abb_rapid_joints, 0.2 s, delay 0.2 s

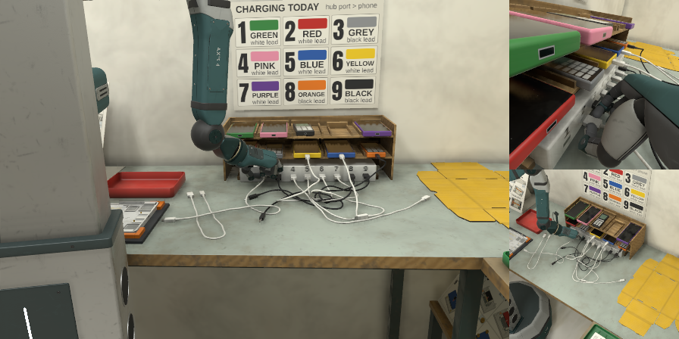R joints 65 68 118 -59 43, 307 -441 833, 53 -16 -83, -14 -99 10, 4, tips 18 33 106, 18 60 107, 7 45 62. Torso joints 766. Base. Camera -741 -263 1178, 95 -14 -29, -15 -99 -3
MoveAbsJ [64.6,67.9,118.4,-59.3,43.1], vmax, fine, tool0;
g_MoveTo 3.8;
Set_thumb [18.3,33.4,105.7];
Set_index [18.2,59.6,107.4];
Set_middle [6.5,44.9,62.5];
Set_torso [766.1];
Set_base [0.0,0.0,0.0];

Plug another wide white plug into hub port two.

MoveAbsJ [63.9,68.1,117.3,-58.4,43.2], vmax, fine, tool0;
g_MoveTo 0.0;
Set_thumb [20.3,50.6,96.5];
Set_index [22.1,42.2,96.0];
Set_middle [6.5,44.8,62.6];
Set_base [0.1,0.0,0.0];
